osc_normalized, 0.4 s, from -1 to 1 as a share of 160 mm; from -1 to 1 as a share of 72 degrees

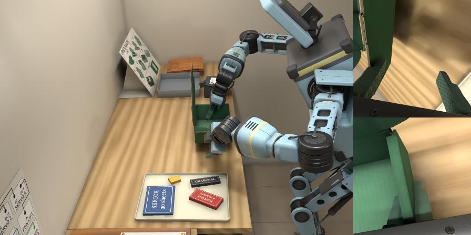R 550 -52 22, 38 15 -91, 17 -98 -9, 9. L 488 315 102, 43 -54 -72, -10 77 -63, 76. Base. Camera 266 1580 970, 23 -84 -50, -97 -22 -7

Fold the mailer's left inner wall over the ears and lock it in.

[-0.001, 0.000, -0.088, -0.058, -0.011, 0.000, 1.00, 0.078, -0.226, 0.084, 0.103, -0.063, -0.084, -0.38, 0.000, 0.000, 0.000]
